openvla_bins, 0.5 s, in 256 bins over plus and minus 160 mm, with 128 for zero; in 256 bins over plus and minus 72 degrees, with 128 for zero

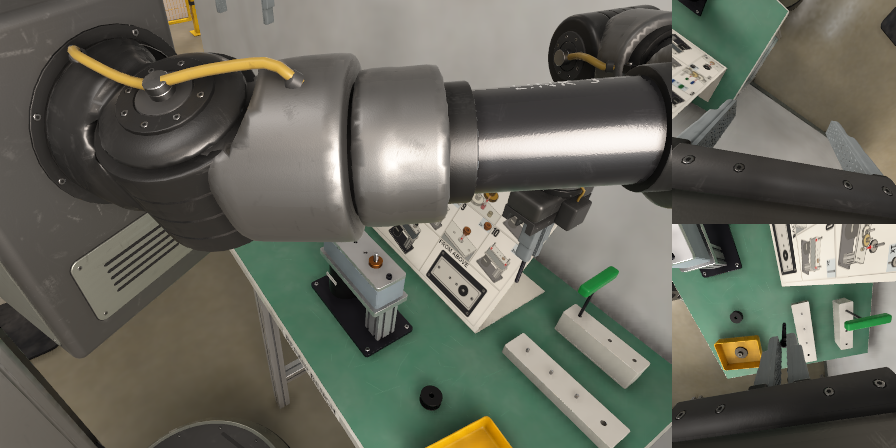R 274 35 650, 1 73 68, 84 -37 39, 8. L -178 -412 883, 0 73 68, -83 -37 41, 110. Base. Camera 1554, 0 -73 -68

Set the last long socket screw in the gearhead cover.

49 92 157 128 128 128 0 128 128 128 128 128 128 255 128 128 128
